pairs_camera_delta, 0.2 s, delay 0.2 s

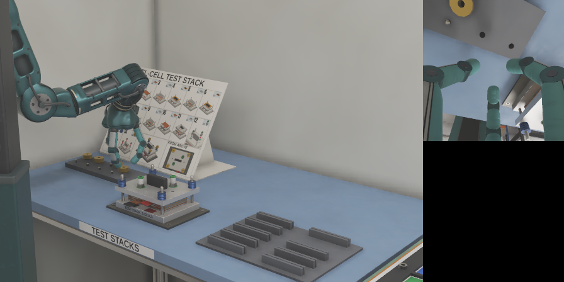R -242 51 1881, 2 97 26, 65 18 -73, 41, tips 0 -29 152, 24 14 152, -25 14 152. Base. Camera 641, 0 -96 -27

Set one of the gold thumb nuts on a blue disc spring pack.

position x=-8 y=-3 z=+82 rotation rx=+0.8 ry=-12.6 rz=-2.3 grip=+1 thumb thumb_x=+0 thumb_y=+1 thumb_z=+1 index index_x=+0 index_y=-1 index_z=+0 middle middle_x=+0 middle_y=+0 middle_z=+0 | base forward=+0 left=+0 turn_left=+0.0
